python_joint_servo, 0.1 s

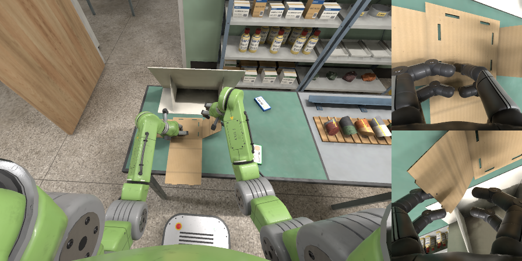R joints -15 3 32 81 144 114 87, 587 -54 939, 38 13 -91, 28 93 24, 48, tips 18 -34 133, 18 30 130, -18 30 130, -18 -26 128. L joints 1 -24 54 72 49 -93 122, 528 115 876, 39 -34 -85, 1 -93 38, 0, tips 0 0 147, 18 -11 108, -18 -11 108, -18 11 108. Torso joints 762. Base. Head 4 58. Camera 98 4 1594, 53 4 -85, 7 -100 0
right.servo_j([-0.266, 0.061, 0.556, 1.419, 2.509, 1.983, 1.521])
right.gripper.move(0.048)
right.move_thumb(0.018, -0.034, 0.133)
right.move_index(0.018, 0.030, 0.130)
right.move_middle(-0.018, 0.030, 0.130)
right.move_ring(-0.018, -0.026, 0.128)
left.servo_j([0.013, -0.426, 0.934, 1.263, 0.852, -1.625, 2.132])
left.gripper.move(0.000)
left.move_thumb(0.000, 0.000, 0.147)
left.move_index(0.018, -0.011, 0.108)
left.move_middle(-0.018, -0.011, 0.108)
left.move_ring(-0.018, 0.011, 0.108)
torso.move(0.762)
base.move(0.000, 0.000, 0.000)
head.move(0.071, 1.014)

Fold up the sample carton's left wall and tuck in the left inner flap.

right.servo_j([-0.264, 0.078, 0.555, 1.395, 2.506, 2.005, 1.516])
right.gripper.move(0.033)
right.move_thumb(0.018, -0.020, 0.124)
right.move_ring(-0.018, -0.047, 0.138)
left.servo_j([0.009, -0.418, 0.918, 1.248, 0.843, -1.614, 2.125])
left.move_thumb(0.000, 0.002, 0.148)
